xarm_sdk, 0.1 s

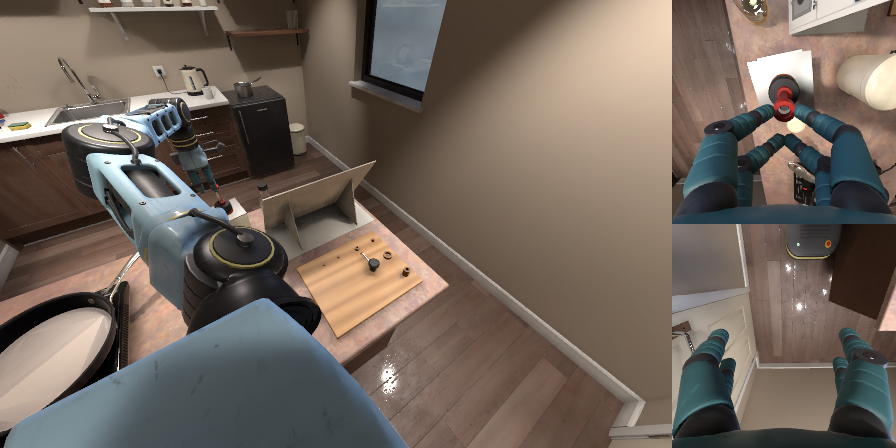R 485 -240 1285, 0 0 -100, 0 100 0, 112, tips 19 -66 131, 19 66 131, -19 66 131, -19 -66 131. L 61 784 1163, 0 -1 -100, -5 -100 1, 19, tips 19 18 131, 19 -17 131, -19 -5 130, -19 7 130. Base. Head 58 45. Camera 95 71 1582, 38 60 -71, 85 -53 0
right.set_servo_cartesian([484.6, -239.6, 1284.7, -180.0, -0.1, 179.9])
right.set_gripper_position(850)
right.move_thumb(18.6, -65.8, 131.2)
right.move_index(18.6, 65.7, 131.2)
right.move_middle(-18.6, 65.7, 131.2)
right.move_ring(-18.6, -65.7, 131.2)
left.set_servo_cartesian([60.8, 783.5, 1162.9, 179.5, -0.1, -3.1])
left.set_gripper_position(142)
left.move_thumb(18.6, 17.6, 130.9)
left.move_index(18.6, -17.2, 131.0)
left.move_middle(-18.6, -5.4, 130.1)
left.move_ring(-18.6, 7.0, 130.4)
base.move(0.0, 0.0, 0.0)
head.move(57.9, 44.9)

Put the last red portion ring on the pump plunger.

right.set_servo_cartesian([484.7, -239.6, 1284.7, -180.1, -0.1, 179.9])
left.set_servo_cartesian([61.7, 782.6, 1157.0, 179.6, -0.1, -3.0])
left.set_gripper_position(28)
left.move_thumb(18.6, 12.8, 129.6)
left.move_index(18.6, -9.6, 128.4)
left.move_middle(-18.6, -0.1, 127.7)
left.move_ring(-18.6, 1.7, 128.4)
head.move(57.8, 44.9)
